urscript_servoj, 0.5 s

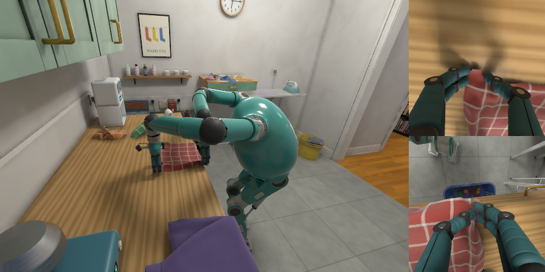R joints 138 2 -80 77 108 -71 -7, 296 281 901, -7 19 -98, -34 92 20, 0, tips 0 -9 146, 12 2 147, -12 3 148. L joints 128 88 -101 99 -74 80 -36, 519 353 896, 1 0 -100, 34 -94 0, 25, tips 0 21 145, 12 -20 146, -12 -22 146. Torso joints 374. Base. Camera 236 1059 1433, 7 -89 -44, -99 -10 3
servoj([2.4087, 0.0432, -1.4007, 1.3494, 1.8784, -1.2474, -0.1301]) # right
rq_move(255) # right
set_thumb([0.000, -0.009, 0.146]) # right
set_index([0.012, 0.002, 0.147]) # right
set_middle([-0.012, 0.003, 0.148]) # right
servoj([2.2286, 1.5442, -1.7654, 1.7268, -1.2914, 1.3981, -0.6298]) # left
rq_move(205) # left
set_thumb([0.000, 0.021, 0.145]) # left
set_index([0.012, -0.020, 0.146]) # left
set_middle([-0.012, -0.022, 0.146]) # left
set_torso([0.374])
set_base([0.000, 0.000, 0.0000])

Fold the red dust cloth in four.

servoj([2.4068, 0.0428, -1.4024, 1.3461, 1.8770, -1.2470, -0.1341]) # right
set_thumb([0.000, 0.012, 0.135]) # right
set_index([0.012, -0.014, 0.138]) # right
set_middle([-0.012, -0.014, 0.139]) # right
servoj([2.2234, 1.5440, -1.7671, 1.7265, -1.2934, 1.3934, -0.6313]) # left
rq_move(232) # left
set_thumb([0.000, 0.014, 0.145]) # left
set_index([0.012, -0.013, 0.146]) # left
set_middle([-0.012, -0.015, 0.146]) # left
set_base([0.000, 0.000, 0.0001])
